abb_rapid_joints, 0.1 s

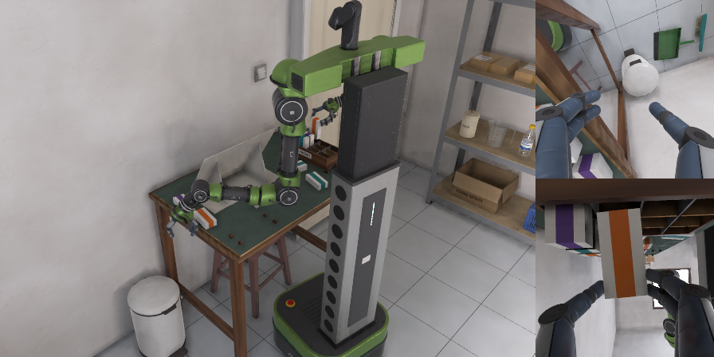R joints 36 25 71 -104 96 -13, 545 -321 988, -16 91 -37, -98 -20 -5, 49, tips 0 -32 144, 12 33 147, -12 33 147. L joints 61 -6 106 -4 -55 -162, 309 596 830, 17 3 -98, 26 96 7, 65, tips 0 42 146, 12 -40 146, -12 -40 147. Torso joints 657. Base. Camera -1218 1221 2168, 68 -48 -55, -57 -82 0
T_ROB_R: MoveAbsJ [36.5,24.6,70.8,-104.1,96.2,-13.0], vmax, fine, tool0;
T_ROB_R: g_MoveTo 48.6;
T_ROB_R: Set_thumb [0.0,-32.3,144.5];
T_ROB_R: Set_index [11.5,33.4,146.5];
T_ROB_R: Set_middle [-11.5,33.5,146.7];
T_ROB_L: MoveAbsJ [60.5,-5.5,105.5,-3.7,-55.1,-161.6], vmax, fine, tool0;
T_ROB_L: g_MoveTo 65.2;
T_ROB_L: Set_thumb [0.0,42.1,145.7];
T_ROB_L: Set_index [11.5,-40.4,146.3];
T_ROB_L: Set_middle [-11.5,-40.2,146.7];
Set_torso [656.9];
Set_base [0.0,0.0,0.0];

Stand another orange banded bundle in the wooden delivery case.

T_ROB_R: MoveAbsJ [36.5,23.8,68.9,-102.3,95.1,-14.8], vmax, fine, tool0;
T_ROB_R: g_MoveTo 33.8;
T_ROB_R: Set_thumb [0.0,-6.1,135.7];
T_ROB_R: Set_index [11.5,9.4,140.5];
T_ROB_R: Set_middle [-11.5,9.5,140.7];
T_ROB_L: MoveAbsJ [60.6,-5.5,105.5,-3.6,-55.1,-161.6], vmax, fine, tool0;
T_ROB_L: g_MoveTo 65.8;
T_ROB_L: Set_thumb [0.0,42.0,145.8];
T_ROB_L: Set_index [11.5,-40.7,146.3];
Set_base [0.0,-0.1,0.0];
